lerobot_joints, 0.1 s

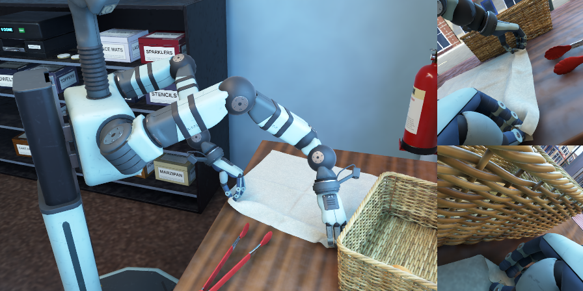R joints 121 18 -3 74 55 -30 68, 503 -510 14, 12 -8 -99, -46 -89 1, 18, tips 13 25 104, 18 55 105, 4 56 105, -11 55 102. L joints 108 -12 74 104 40 27 -8, 343 -243 22, -15 -35 -93, -81 58 -9, 0, tips 13 -37 103, 18 -47 105, 3 -45 104, -10 -42 102. Torso joints 604. Camera -61 -1083 673, 36 81 -46, 91 -42 -4
{"right_j1.pos": 121.1, "right_j2.pos": 17.7, "right_j3.pos": -3.0, "right_j4.pos": 74.3, "right_j5.pos": 55.0, "right_j6.pos": -30.2, "right_j7.pos": 67.8, "right_grip.pos": 22, "right_thumb_x.pos": 13.2, "right_thumb_y.pos": 25.3, "right_thumb_z.pos": 103.8, "right_index_x.pos": 17.8, "right_index_y.pos": 54.7, "right_index_z.pos": 105.1, "right_middle_x.pos": 3.6, "right_middle_y.pos": 56.3, "right_middle_z.pos": 105.0, "right_ring_x.pos": -10.6, "right_ring_y.pos": 54.8, "right_ring_z.pos": 102.0, "left_j1.pos": 107.5, "left_j2.pos": -11.7, "left_j3.pos": 74.1, "left_j4.pos": 103.8, "left_j5.pos": 39.7, "left_j6.pos": 26.8, "left_j7.pos": -7.7, "left_grip.pos": 0, "left_thumb_x.pos": 12.7, "left_thumb_y.pos": -36.6, "left_thumb_z.pos": 102.9, "left_index_x.pos": 17.8, "left_index_y.pos": -46.7, "left_index_z.pos": 105.4, "left_middle_x.pos": 3.5, "left_middle_y.pos": -45.3, "left_middle_z.pos": 104.0, "left_ring_x.pos": -10.4, "left_ring_y.pos": -41.9, "left_ring_z.pos": 102.3, "t1.pos": 604.3}

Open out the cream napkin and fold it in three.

{"right_j1.pos": 121.1, "right_j2.pos": 17.7, "right_j3.pos": -2.9, "right_j4.pos": 74.3, "right_j5.pos": 54.9, "right_j6.pos": -30.1, "right_j7.pos": 67.8, "right_grip.pos": 21, "right_thumb_x.pos": 13.1, "right_thumb_y.pos": 25.4, "right_thumb_z.pos": 104.1, "right_index_x.pos": 17.8, "right_index_y.pos": 53.1, "right_index_z.pos": 105.2, "right_middle_x.pos": 3.6, "right_middle_y.pos": 55.3, "right_middle_z.pos": 105.0, "right_ring_x.pos": -10.6, "right_ring_y.pos": 52.5, "right_ring_z.pos": 102.0, "left_j1.pos": 107.5, "left_j2.pos": -11.7, "left_j3.pos": 74.1, "left_j4.pos": 103.8, "left_j5.pos": 39.7, "left_j6.pos": 26.8, "left_j7.pos": -7.7, "left_grip.pos": 0, "left_thumb_x.pos": 13.8, "left_thumb_y.pos": -42.9, "left_thumb_z.pos": 100.9, "left_index_x.pos": 16.8, "left_index_y.pos": -41.0, "left_index_z.pos": 102.9, "left_middle_x.pos": 3.6, "left_middle_y.pos": -44.0, "left_middle_z.pos": 103.4, "left_ring_x.pos": -10.4, "left_ring_y.pos": -41.8, "left_ring_z.pos": 102.3, "t1.pos": 604.2}
